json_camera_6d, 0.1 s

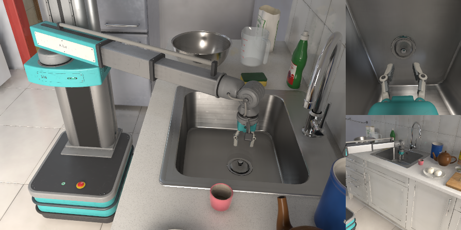R 241 96 1056, 1 82 57, -99 -5 9, 40. Camera 1537, -1 -82 -57
{"arm": {"position": [0.241, 0.096, 1.056], "rotation": [-0.104, 0.569, -0.816, -0.995, -0.051, 0.091], "gripper": 0.040}}

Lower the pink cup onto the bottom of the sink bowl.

{"arm": {"position": [0.240, 0.073, 1.040], "rotation": [-0.104, 0.569, -0.815, -0.995, -0.051, 0.091], "gripper": 0.040}}
